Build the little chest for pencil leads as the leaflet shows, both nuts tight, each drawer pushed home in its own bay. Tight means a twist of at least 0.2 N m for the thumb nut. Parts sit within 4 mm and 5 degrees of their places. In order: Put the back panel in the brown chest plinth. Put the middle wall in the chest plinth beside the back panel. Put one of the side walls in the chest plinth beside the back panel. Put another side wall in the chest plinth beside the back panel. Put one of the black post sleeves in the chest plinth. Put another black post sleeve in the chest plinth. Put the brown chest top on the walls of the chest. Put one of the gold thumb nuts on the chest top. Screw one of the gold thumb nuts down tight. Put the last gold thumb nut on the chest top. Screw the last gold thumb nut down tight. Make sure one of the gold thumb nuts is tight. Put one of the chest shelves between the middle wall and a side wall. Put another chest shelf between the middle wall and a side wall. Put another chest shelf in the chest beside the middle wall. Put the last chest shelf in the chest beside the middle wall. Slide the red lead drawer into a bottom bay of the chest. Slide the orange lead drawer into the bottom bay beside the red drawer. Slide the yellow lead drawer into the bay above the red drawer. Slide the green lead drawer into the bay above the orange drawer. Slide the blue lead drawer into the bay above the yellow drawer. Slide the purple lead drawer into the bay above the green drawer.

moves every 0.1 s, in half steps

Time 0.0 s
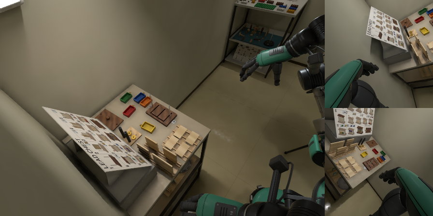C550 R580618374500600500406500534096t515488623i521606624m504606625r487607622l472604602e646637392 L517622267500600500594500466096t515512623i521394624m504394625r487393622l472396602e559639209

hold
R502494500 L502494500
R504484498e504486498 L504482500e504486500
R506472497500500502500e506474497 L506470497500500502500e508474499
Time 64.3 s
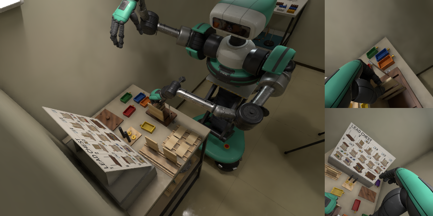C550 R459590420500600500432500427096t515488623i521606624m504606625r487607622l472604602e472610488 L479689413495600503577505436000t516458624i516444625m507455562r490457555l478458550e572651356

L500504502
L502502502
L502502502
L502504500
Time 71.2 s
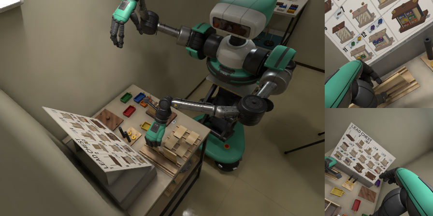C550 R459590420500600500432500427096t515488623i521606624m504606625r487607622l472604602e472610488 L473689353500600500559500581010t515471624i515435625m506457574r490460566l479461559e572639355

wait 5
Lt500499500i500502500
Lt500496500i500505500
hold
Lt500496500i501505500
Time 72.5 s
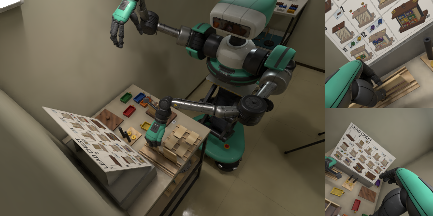C550 R459590420500600500432500427096t515488623i521606624m504606625r487607622l472604602e472610488 L473689353500600500559500581000t515464624i516444626m506457574r490460566l479461559e572639355

Li500505500
Lt500496499i501505498
Lt502482493i503519491m500500498r500500498l500499498
Lt504469485i506530483m500500497r500500497l500500497
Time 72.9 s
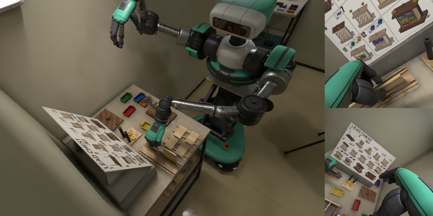C550 R459590420500600500432500427096t515488623i521606624m504606625r487607622l472604602e472610488 L473689353500600499559500581000t516463624i523448625m506457573r490460565l479461558e572639355

Lt504465481i504534478m500500497
Lt504465481i500533479m500500497r500500497l501500498
Lt509467483i505534479m500500497r500500497l501499498
Lm500500497l501499498
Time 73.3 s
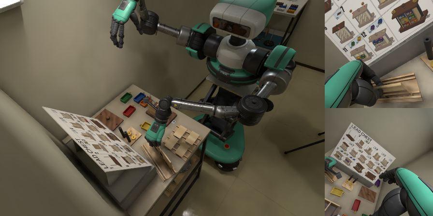C550 R459590420500600500432500427096t515488623i521606624m504606625r487607622l472604602e472610488 L473689353500600500559500581000t510460623i517448625m506457569r490460561l479460555e572639355

Lt512467482m500500497r500500497l500500498
Lt513467482i507533480m500500497l500500498
hold
Lm500500497r500499498l500499498
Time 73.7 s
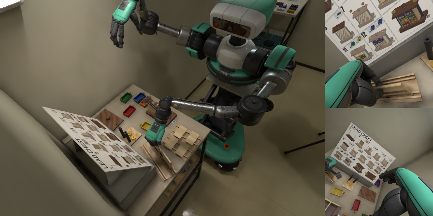C550 R459590420500600500432500427096t515488623i521606624m504606625r487607622l472604602e472610488 L473689353500600500559500581000t510460623i517448625m506457566r491460559l479460553e572639355

hold
hold
Lt514467482m500499498r499499498l500499499
hold
L500496500
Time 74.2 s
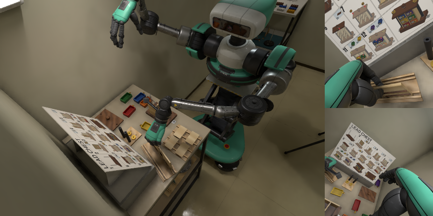C550 R459590420500600500432500427096t515488623i521606624m504606625r487607622l472604602e472610488 L473689353500600500559500581000t511461623i517448625m506456563r490459556l479459551e572639355

L502490500
L502482500t515466481i507532480m500499500r500498499
L502474500
L500468500
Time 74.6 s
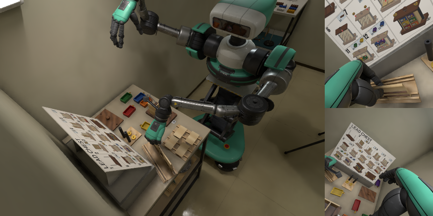C550 R459590420500600500432500427096t515488623i521606624m504606625r487607622l472604602e472610488 L473686353500600500559500581000t511461623i517448625m506455563r490457556l478459551e572638355

L500464500
L502464500
L502470502
L502476502t516466481e500482500
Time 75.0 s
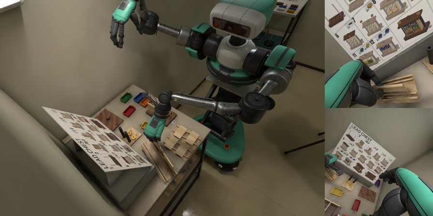C550 R459590420500600500432500427096t515488623i521606624m504606625r487607622l472604602e472610488 L473679353500600499559500581000t511460623i517448625m506455563r490457556l478459551e572635355

L500482500
L500490498
L500494500
Lt517466481
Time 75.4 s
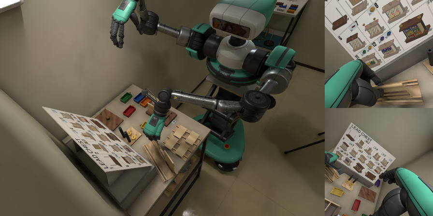C550 R459590420500600500432500427096t515488623i521606624m504606625r487607622l472604602e472610488 L473676353500600500559500581000t511461623i517448625m506455563r490457556l478459551e572633355

hold
hold
hold
hold
Lt517465480i507532481
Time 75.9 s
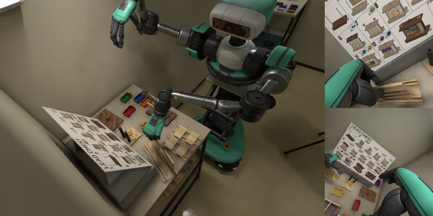C550 R459590420500600500432500427096t515488623i521606624m504606625r487607622l472604602e472610488 L473676353500600500559500581000t512461623i517448625m506455563r490457556l478459551e572633355

hold
hold
hold
hold
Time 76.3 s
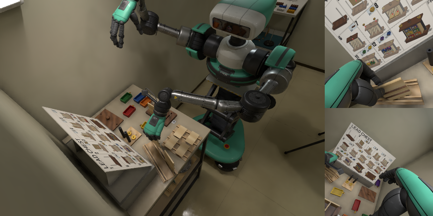C550 R459590420500600500432500427096t515488623i521606624m504606625r487607622l472604602e472610488 L473676353500600500559500581000t515461624i517447625m506455563r490457556l478459551e572633355

hold
Lt512466481i508532481
Lt497474486i508531481
Lt487492497i503513491
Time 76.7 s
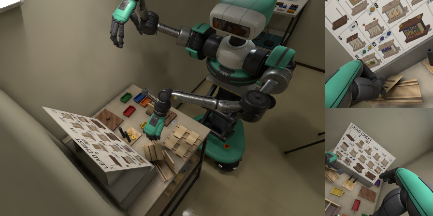C550 R459590420500600500432500427096t515488623i521606624m504606625r487607622l472604602e472610488 L473676353500600500559500581000t534438612i520467616m506455563r490457556l478459551e572633355

Lt486493498
hold
Lt487495498
Lt481525513i497486507m500502512r500503510l500502509
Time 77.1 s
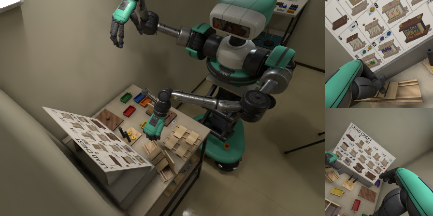C550 R459590420500600500432500427096t515488623i521606624m504606625r487607622l472604602e472610488 L473676353500600500559500581000t533436611i519463619m506455563r490457556l479459551e572633355

Lt483522512i498488506m500501508r500503508l501502506
Lt483527513i498485506m500502511l500501505
Lt484536511i498469506m499495526r500500502l500500502
Lt489541508i501453504m498472547r500500502
